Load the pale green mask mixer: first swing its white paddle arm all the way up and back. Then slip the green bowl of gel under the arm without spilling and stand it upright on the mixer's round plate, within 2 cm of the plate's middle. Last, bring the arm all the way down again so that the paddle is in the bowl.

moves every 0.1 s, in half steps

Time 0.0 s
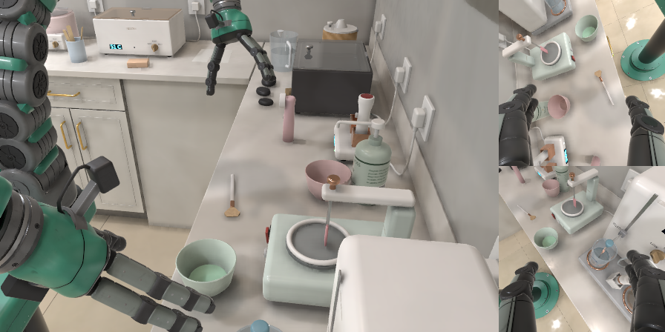C533 R471581324550576543570495428126t500425646i512574647m488574647e376511306 L492581461514585450415537539126t500575645i512426647m488426647e419514496

Lt500499500i500501500m500501500
R498504510492490493500t500501500i500499500m500499500 L506500488500492503500t500494500i500506500m500506500
R497514525479474486500t500506502i500495501m500495501 L512500470502482506500t500488500i500512500m500512500
R495524545465456479500t500502500i500498500m500498500 L521498447505468509500t500488500i500512500m500512500
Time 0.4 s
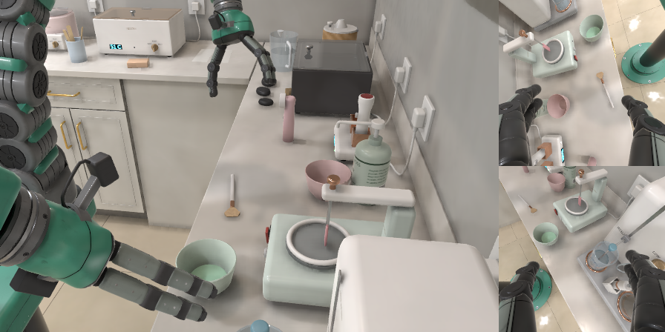C533 R471583328549577541577483439126t500428646i512571647m488571647e376512307 L493581457516586452411533531114t500566646i512435647m488435647e420513493

R492534560453440471500t500504501i500497501m500497501 L529496428504454512500t500490500i500511500m500511500
R490542573448430468500t500510502i500493502m500493502 L534496415503446513500t500493500i500511500m500511500
R492542573445426467500t500501500i500499500m500499500 L538496410502440512500t500495500i500511500m500511500
R491542574444424468500t500505501i500495501m500495501 L537496406499438511500t500495500i500511500m500511500
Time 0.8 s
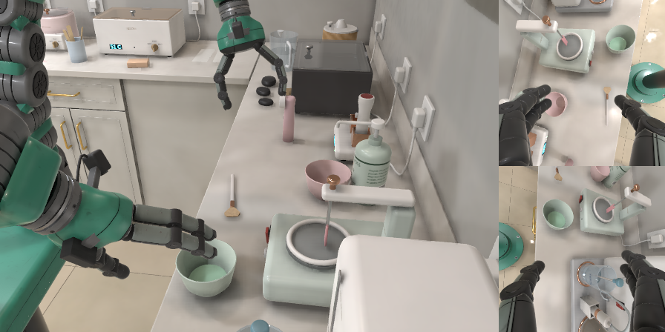C533 R469592343548581535587450497117t500433647i512567648m488567648e376514312 L501581439524590463403524494092t500557646i512448647m488448647e422507473

R491540572445422470500t500494498i500504498m500504498 L540496406499438508500t500494500i500511500m500511500
R488542574446420472500 L538496404499438508500t500492500i500511500m500511500
R491544574447420473500 L540496406497438505500t500492500i500505500m500505500
R492544573446420474500 L541496405494436502500t500491500i500505500m500505500
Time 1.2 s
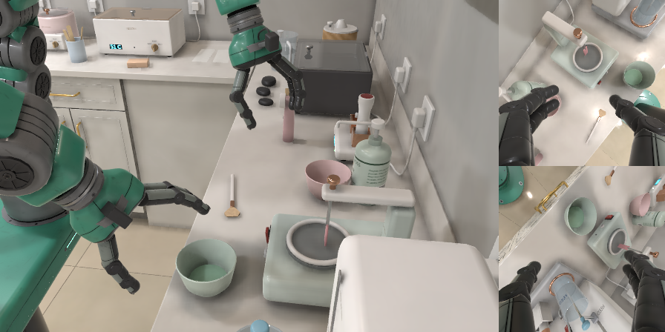C533 R467601358546584528557447563124t500429646i512570647m488570647e379516319 L510580419533591475414517451074t500549646i512458647m488458647e425505448

R494546572447420476500 L541496405493436501500t500491500i500504500m500504500
R495550571447418479500 L543500406492438499500t500491500
R497554569448416480500 L544510408490438498500t500499499i500504499m500504499
R505554563449418482500 L544522418490442498500t500499500i500501500m500501500
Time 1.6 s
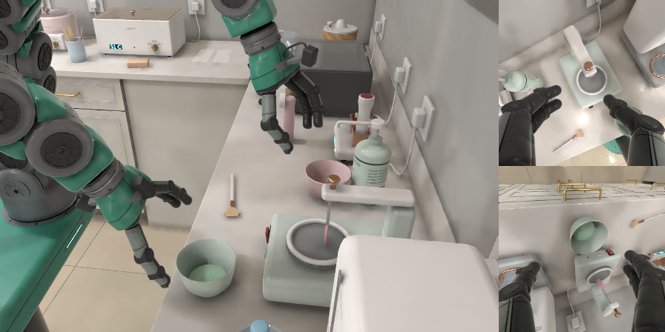C533 R466610371545587522508471596125t500428646i512570647m488570647e388517329 L518581402540591486441514421062t500541646i512462647m488462647e428511424

R508556555451422483500 L543530429491448495500t500498500i500502500m500502500
R511554542463440489500 L536534453492464493500t500490499i500506500m500506500
R513546528481466495500 L525530474495484497500t500498500i500499500m500499500
R510532515493486498500 L514524491i500498500m500498500
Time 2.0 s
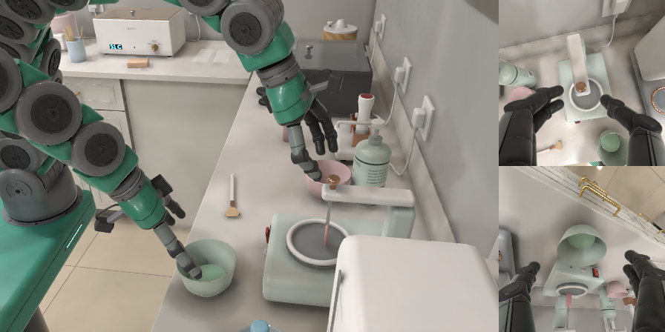C533 R469622381543589517463500593125t500428646i512570647m488570647e399519341 L526588391544589494464511407055t500537645i512465647m488465647e434519412

R504514505499496498500 L506510498
hold
R499500498
hold
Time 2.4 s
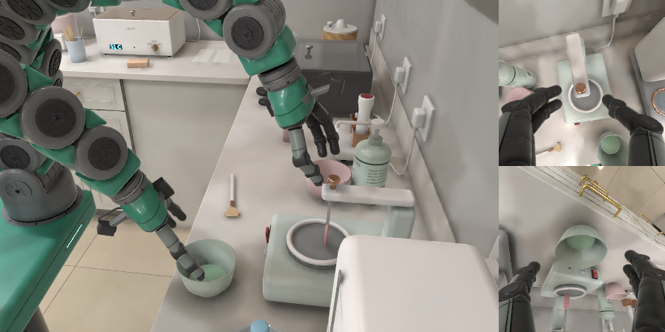C533 R469623381544588518463500593125t500428646i512570647m488570647e400520342 L526589391545589493464511407059t500539646i512462647m488462647e434520412

R506512501 L504510499
R514526504 L513524497
R523544507 L522540498
R529556510 L529550497
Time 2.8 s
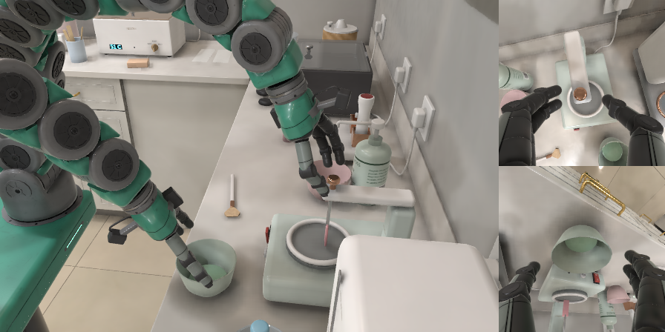C533 R473630382543588517463500593125t500428646i512570647m488570647e405521345 L530595390545589493464511407059t500539646i512462647m488462647e437522411

R525556508 L526550497
R521540506 L519538498
R511522504 L510522497
R505510503
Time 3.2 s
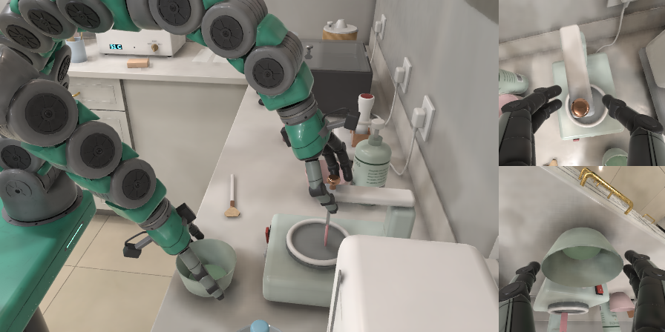C533 R476638383543588517463500593125t500428646i512570647m488570647e413526352 L533602390545589493464511407059t500539646i512462647m488462647e442527411

hold
L500500500
Lt500498500m500502500
Lt500490501m500507501
Lt500493502m500505502
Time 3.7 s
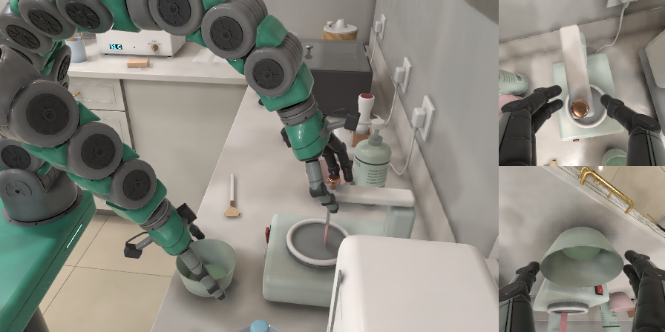C533 R476638384543588518463500593125t500428646i512570647m488570647e413526352 L533602390545589493464511407053t500534646i512462647m488466647e442527411

Lt500493502m500505502
Lt500491501m500505502
Lt500490500m500507501
Lt500489499m500508500
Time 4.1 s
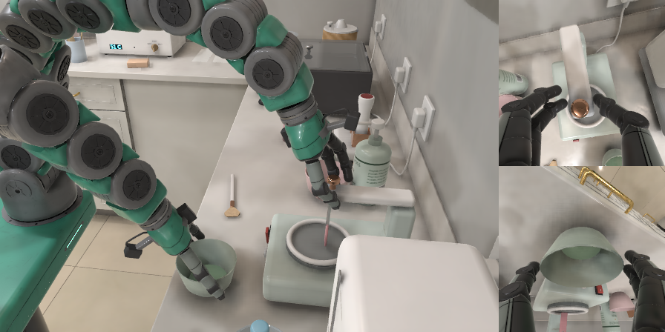C533 R476638384544588518463500593125t500428646i512570647m488570647e413526352 L533602390545589493464511407040t500524648i512462647m488472649e442527411

Lt500489499m500509500
Lt500489498m500509499
Lt500488498m500509499
Lm500510498
hold
R500500500
Ri500499500m500499500
Rt500505500i500495500m500495500 L503490503500500497500
